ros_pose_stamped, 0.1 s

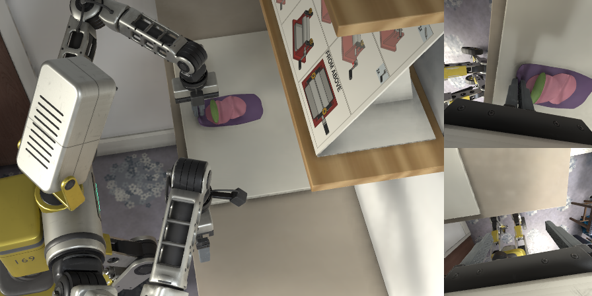R 309 -178 1061, 0 0 -100, 0 -100 0, 110. L 396 263 871, 3 -1 -100, 100 -7 3, 4. Base. Camera 245 -801 2274, 11 55 -83, 97 -23 -3
right_pose: {position: {x: 0.3093, y: -0.1785, z: 1.0614}, orientation: {x: -1.000, y: 0.000, z: 0.000, w: 0.000}}
right_gripper: {position: 0.1100}
left_pose: {position: {x: 0.3960, y: 0.2628, z: 0.8711}, orientation: {x: 0.731, y: 0.682, z: 0.008, w: 0.011}}
left_gripper: {position: 0.0039}
base: {forward: 0.0000, left: 0.0000, turn_left: 0.000}

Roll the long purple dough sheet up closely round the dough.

left_pose: {position: {x: 0.3988, y: 0.2626, z: 0.8763}, orientation: {x: 0.731, y: 0.682, z: 0.004, w: 0.005}}
left_gripper: {position: 0.0062}
base: {forward: -0.0002, left: 0.0000, turn_left: 0.000}
